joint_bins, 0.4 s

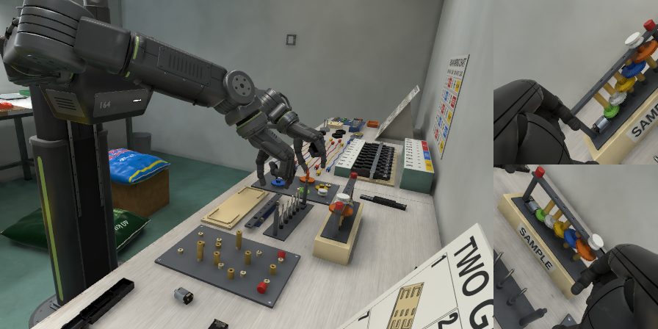R joints 104 29 -115 87 -108 46 -125, 628 -89 129, 0 0 -100, 97 26 0, 22, tips 13 15 104, 13 63 105, 5 36 63, -8 34 56, -18 33 50. L joints 67 34 -73 93 25 -56 57, 664 94 121, 36 -6 -93, -92 18 -36, 23, tips 13 -15 104, 13 -63 105, 5 -36 62, -8 -34 56, -18 -33 50. Torso joints 655. Base. Camera 829 -677 377, -39 86 -33, 90 43 6

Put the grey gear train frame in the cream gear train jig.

120 123 126 120 122 122 131 71 128 128 128 128 128 128 128 128 128 128 128 128 128 128 128 139 124 127 116 169 113 101 71 128 128 128 128 128 128 128 128 128 128 128 128 128 128 128 128 128 128 128
